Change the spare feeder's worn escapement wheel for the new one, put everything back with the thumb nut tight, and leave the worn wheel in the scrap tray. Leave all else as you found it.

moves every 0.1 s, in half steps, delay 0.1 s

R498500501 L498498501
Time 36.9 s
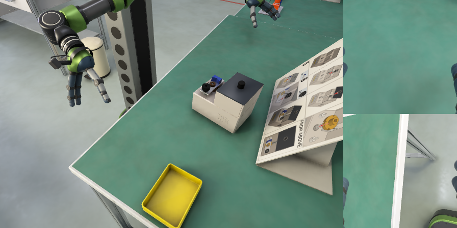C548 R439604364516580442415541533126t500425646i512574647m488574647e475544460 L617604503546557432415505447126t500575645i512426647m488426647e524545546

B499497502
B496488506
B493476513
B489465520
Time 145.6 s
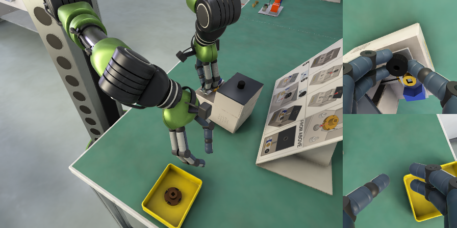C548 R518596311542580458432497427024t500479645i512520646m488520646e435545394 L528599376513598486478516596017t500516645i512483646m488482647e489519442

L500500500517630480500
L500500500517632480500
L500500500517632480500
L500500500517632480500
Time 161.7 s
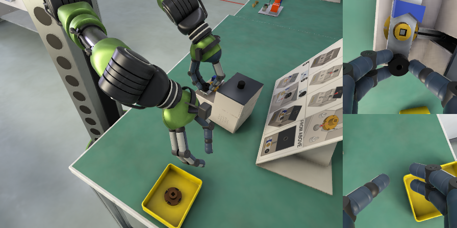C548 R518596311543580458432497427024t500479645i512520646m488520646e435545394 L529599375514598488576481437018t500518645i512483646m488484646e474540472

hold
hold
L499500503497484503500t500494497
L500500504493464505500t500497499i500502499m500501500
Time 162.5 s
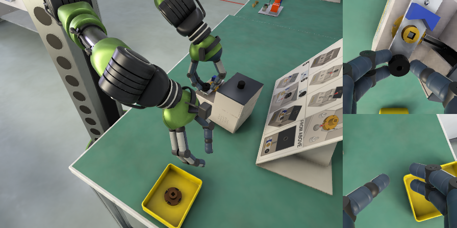C548 R518596311542580458432497427024t500479645i512520646m488520646e435545394 L529599375513598487594483472022t500521645i512482646m488482646e474539469

L499498503483368516500t500502500
L499498503483368516500m500499500
L497496503482368519500i500499500
L496498506482368519500m500499500
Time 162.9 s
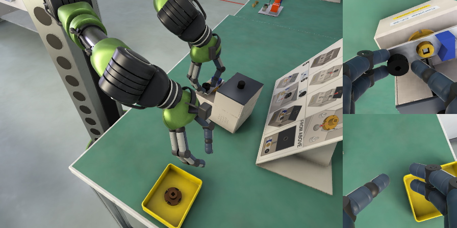C548 R518596311542580458432497427024t500479645i512520646m488520646e435545394 L529600375514598486588494548026t500523645i512479646m488480646e477533457

L496498506482368519500i500499500m500499500
L495498504484370520500
L495498504484370520500
L497498503483370520500t500501500m500499500
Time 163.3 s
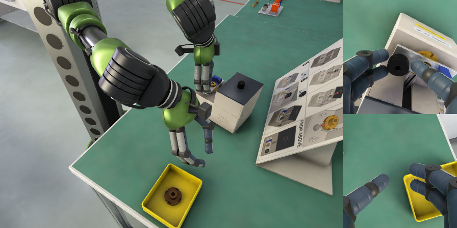C548 R518596311542580458432497427024t500479645i512520646m488520646e435545394 L529600375515598486529509595027t500523645i512478646m488479646e483524446

L497496503483368520500
L497496503480368519500
L494496502480370519500
L494498502480370519500
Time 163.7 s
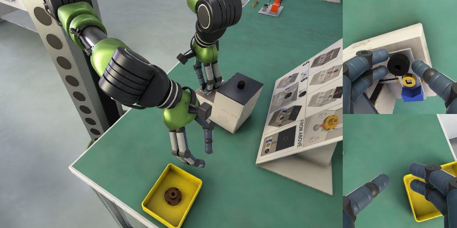C548 R518596311542580458432497427024t500479645i512520646m488520646e435545394 L529600376515598487453519586028t500524645i512478646m488478646e490518442

L496498502480370519500
L496498502480370519500
L497498499478370520500
L497498499477368518500
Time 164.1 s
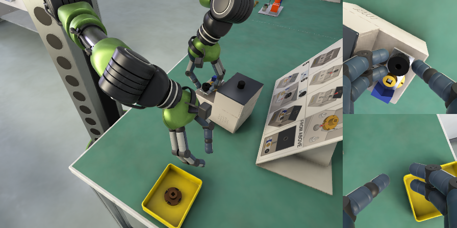C548 R518596311543580458432497427024t500479645i512520646m488520646e435545394 L528599375515598488405518527029t500524645i512478646m488478646e493523449

L497498499477368518500
L498498501477368518500
L498498501477370518500
L498498501479370517500
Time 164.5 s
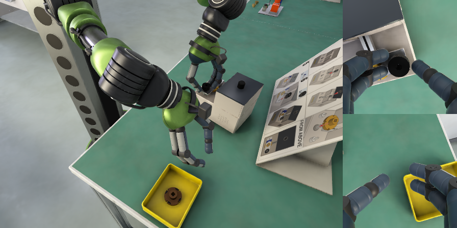C548 R518596311543580458432497427024t500479645i512520646m488520646e435545394 L528599375514598488413507451029t500524645i512478646m488478646e489532461

L500498500478370516500
L500498500478370516500
L501498502479376513500
L501496502479384513500
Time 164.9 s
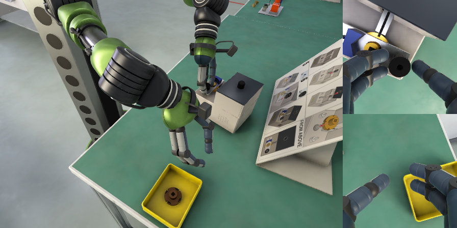C548 R518596311543580458432497427024t500479645i512520646m488520646e435545394 L528600375513598489472493404029t500524645i512478646m488478646e481538471

L500496500484412509500
L499496498489448505500
hold
hold
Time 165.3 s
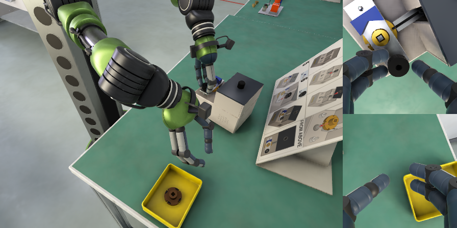C548 R518596311543580458432497427024t500479645i512520646m488520646e435545394 L529599375514598487520484403029t500524645i512478646m488478646e476540475

hold
hold
L497500503501506497500t500495500i500504500m500504500
L497500503501512497500
L497500503503520497500i500504500
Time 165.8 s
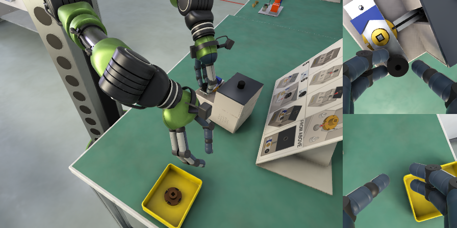C548 R518596311542580458432497427024t500479645i512520646m488520646e435545394 L529599374514598487521484403027t500523645i512479646m488479646e476540475

L500498504505532496500t500495500i500504500m500504500
L499498503510562492500t500499500i500499500m500499500
L497498503514592488500t500497499i500502500m500501500
L497500503518616486500t500493497i500504499m500503499
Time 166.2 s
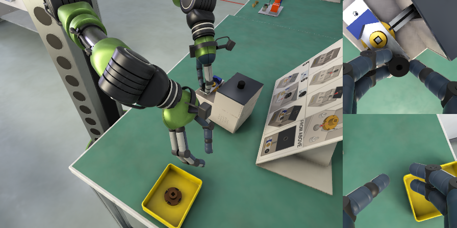C548 R518596311543580458432497427024t500479645i512520646m488520646e435545394 L529599375515598487502487401020t500519646i512482647m488482646e477540474

L497500503517626484500t500491496i500506498m500506498
L497498503517630484500t500492497
L497498503517632484500t500492497i500506498m500506498
L498498505520632485500t500492498
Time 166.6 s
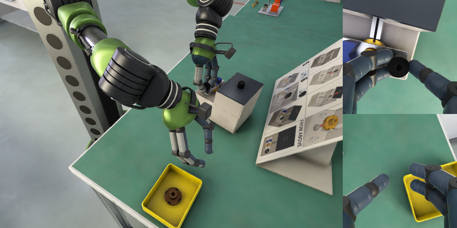C548 R518596311542580458432497427024t500479645i512520646m488520646e435545394 L528600375515598487436500423018t500518645i512483646m488482646e484536468

L498498505520632485500
L499498507521630483500t500493498
L499498507521630483500
L500498506521630483500
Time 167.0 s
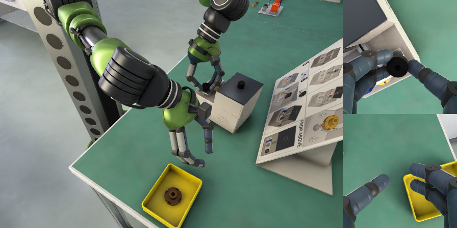C548 R518596311542580458432497427024t500479645i512520646m488520646e435545394 L528600375514598486401513490017t500517644i512483646m488482646e491529457

L500498506523630482500
L502498506522630480500
L502498506520630481500
L502498504520630481500
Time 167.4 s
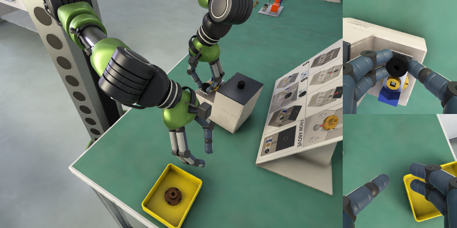C548 R518596311542580458432497427024t500479645i512520646m488520646e435545394 L528600376513598486425519563017t500516644i512482647m488482646e493520446

L503498503520630481500
L503498503519630479500
L503498501517632480500
L501498502517632480500
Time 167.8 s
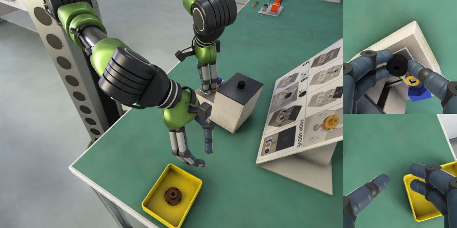C548 R518596311542580458432497427024t500479645i512520646m488520646e435545394 L528600376513598487492514599017t500517644i512483646m488482646e488519442

L501498502517630480500
L501498502517630480500
L501498502517630480500
L500500500517630480500
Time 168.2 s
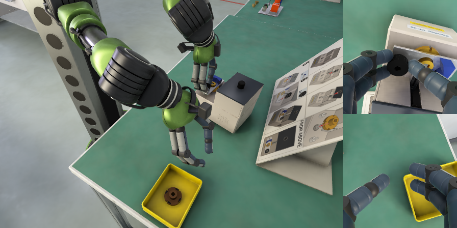C548 R518596311542580458432497427024t500479645i512520646m488520646e435545394 L529599376513598487564502576017t500517645i512483646m488482646e481527449

L500500500517630480500
L500500500517630480500
L500498500517630480500
L498498501516628480500
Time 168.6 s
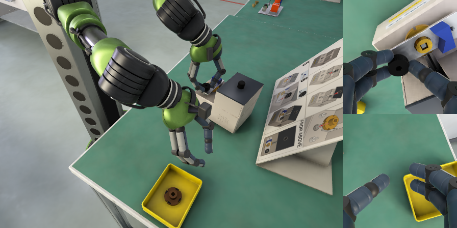C548 R518596311543580458432497427024t500479645i512520646m488520646e435545394 L529599375513598487599488509017t500518645i512484645m488483645e476535462

L498498501516624482500
L500498500509592485500
L501498502502552490500
hold
